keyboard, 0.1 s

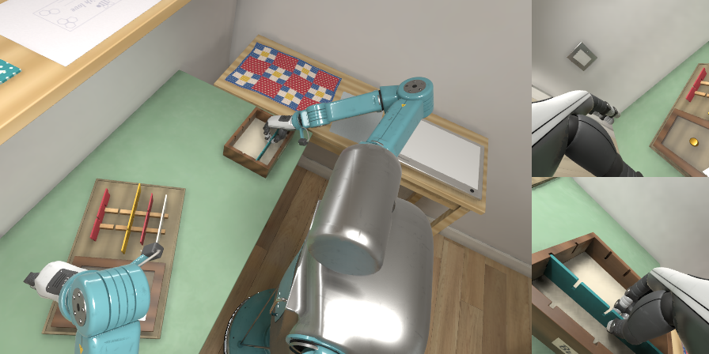R 201 913 799, -6 100 3, -89 -6 45, 0, tips 14 40 124, 20 54 125, 4 55 125. L -190 623 154, 0 100 0, 94 0 -34, 96, tips 15 12 123, 21 -106 124, 4 -106 125. Base. Camera 1779, 16 81 56, 98 -19 0

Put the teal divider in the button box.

R> f2
